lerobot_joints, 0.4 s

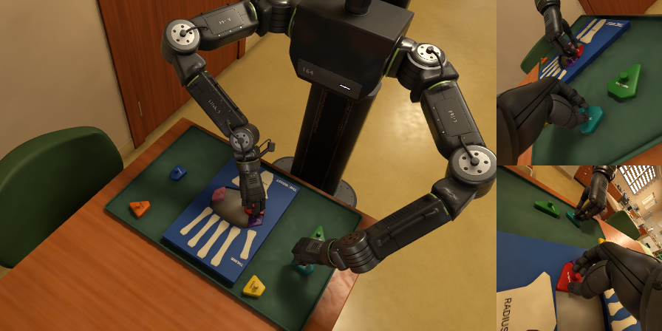R joints 92 29 -121 110 42 -34 59, 472 -8 40, 3 0 -100, 64 77 2, 19, tips 12 23 104, 20 54 105, 5 55 105, -9 34 53, -18 33 47. L joints 83 44 -108 77 130 -51 -78, 533 184 34, 0 0 -100, 0 100 0, 5, tips 13 -30 104, 20 -46 106, 5 -48 105, -8 -34 53, -18 -33 48. Torso joints 667. Base. Camera 1009 244 948, -55 -29 -78, -54 84 6
{"right_j1.pos": 91.8, "right_j2.pos": 29.1, "right_j3.pos": -121.2, "right_j4.pos": 109.6, "right_j5.pos": 42.3, "right_j6.pos": -34.2, "right_j7.pos": 59.2, "right_grip.pos": 24, "right_thumb_x.pos": 12.4, "right_thumb_y.pos": 22.5, "right_thumb_z.pos": 104.3, "right_index_x.pos": 20.0, "right_index_y.pos": 54.1, "right_index_z.pos": 105.2, "right_middle_x.pos": 4.7, "right_middle_y.pos": 54.8, "right_middle_z.pos": 105.4, "right_ring_x.pos": -8.8, "right_ring_y.pos": 33.9, "right_ring_z.pos": 53.0, "right_little_x.pos": -18.4, "right_little_y.pos": 33.0, "right_little_z.pos": 47.1, "left_j1.pos": 83.0, "left_j2.pos": 44.4, "left_j3.pos": -108.3, "left_j4.pos": 77.5, "left_j5.pos": 130.0, "left_j6.pos": -50.9, "left_j7.pos": -77.6, "left_grip.pos": 6, "left_thumb_x.pos": 12.8, "left_thumb_y.pos": -29.7, "left_thumb_z.pos": 104.2, "left_index_x.pos": 20.4, "left_index_y.pos": -46.0, "left_index_z.pos": 106.0, "left_middle_x.pos": 5.5, "left_middle_y.pos": -47.7, "left_middle_z.pos": 105.4, "left_ring_x.pos": -8.4, "left_ring_y.pos": -33.6, "left_ring_z.pos": 52.6, "left_little_x.pos": -17.5, "left_little_y.pos": -32.9, "left_little_z.pos": 47.7, "t1.pos": 667.2, "forward.pos": 0.0, "left.pos": 0.0, "turn_left.pos": 0.0}

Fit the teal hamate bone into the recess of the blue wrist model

{"right_j1.pos": 98.2, "right_j2.pos": 33.7, "right_j3.pos": -122.4, "right_j4.pos": 114.1, "right_j5.pos": 48.1, "right_j6.pos": -33.9, "right_j7.pos": 56.3, "right_grip.pos": 23, "right_thumb_x.pos": 12.7, "right_thumb_y.pos": 23.2, "right_thumb_z.pos": 104.6, "right_index_x.pos": 20.0, "right_index_y.pos": 54.6, "right_index_z.pos": 105.3, "right_middle_x.pos": 5.7, "right_middle_y.pos": 54.8, "right_middle_z.pos": 105.4, "right_ring_x.pos": -8.8, "right_ring_y.pos": 34.1, "right_ring_z.pos": 55.4, "right_little_x.pos": -17.7, "right_little_y.pos": 32.2, "right_little_z.pos": 49.6, "left_j1.pos": 90.4, "left_j2.pos": 46.8, "left_j3.pos": -111.1, "left_j4.pos": 87.2, "left_j5.pos": 125.7, "left_j6.pos": -45.1, "left_j7.pos": -60.8, "left_grip.pos": 0, "left_thumb_x.pos": 13.7, "left_thumb_y.pos": -39.1, "left_thumb_z.pos": 101.6, "left_index_x.pos": 19.1, "left_index_y.pos": -40.7, "left_index_z.pos": 104.5, "left_middle_x.pos": 4.5, "left_middle_y.pos": -42.7, "left_middle_z.pos": 103.4, "left_ring_x.pos": -8.3, "left_ring_y.pos": -33.6, "left_ring_z.pos": 49.4, "left_little_x.pos": -17.3, "left_little_y.pos": -33.0, "left_little_z.pos": 44.5, "t1.pos": 667.0, "forward.pos": 0.1, "left.pos": 0.0, "turn_left.pos": 0.0}
